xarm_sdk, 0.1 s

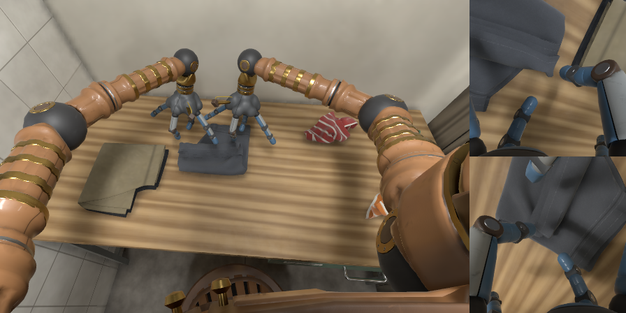R 669 -185 927, -21 19 -96, 74 -61 -29, 56, tips 0 -38 178, 146 0 158, 0 38 179, -146 0 158. L 736 28 927, -18 23 -96, -74 61 29, 56, tips 0 38 179, 146 0 157, 0 -38 178, -145 0 158. Base. Head -15 57. Camera 107 -20 1660, 52 -14 -84, -26 -97 0
right.set_servo_cartesian([669.4, -184.8, 926.8, -163.4, -0.6, 50.5])
right.set_gripper_position(244)
right.move_thumb(0.0, -37.8, 178.3)
right.move_index(146.0, 0.1, 157.6)
right.move_middle(-0.3, 37.8, 178.9)
right.move_ring(-146.0, -0.1, 157.6)
left.set_servo_cartesian([735.7, 27.7, 926.5, 163.3, 3.5, -130.9])
left.set_gripper_position(245)
left.move_thumb(0.0, 37.9, 179.3)
left.move_index(145.9, -0.1, 157.5)
left.move_middle(0.0, -38.1, 178.4)
left.move_ring(-145.4, 0.2, 157.7)
base.move(0.0, 0.0, 0.0)
head.move(-15.0, 57.0)

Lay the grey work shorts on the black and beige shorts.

right.set_servo_cartesian([652.6, -179.5, 926.2, -171.2, -1.4, 50.6])
right.set_gripper_position(245)
right.move_thumb(0.0, -37.8, 178.7)
right.move_index(146.1, 0.1, 157.8)
right.move_middle(0.1, 38.6, 179.3)
right.move_ring(-145.7, -0.1, 158.3)
left.set_servo_cartesian([718.5, 30.2, 926.0, 171.1, 3.4, -129.9])
left.move_thumb(0.0, 37.8, 179.3)
left.move_index(146.0, -0.1, 157.4)
left.move_middle(0.0, -38.2, 178.3)
left.move_ring(-145.1, 0.2, 157.8)
base.move(0.1, -0.2, 0.0)
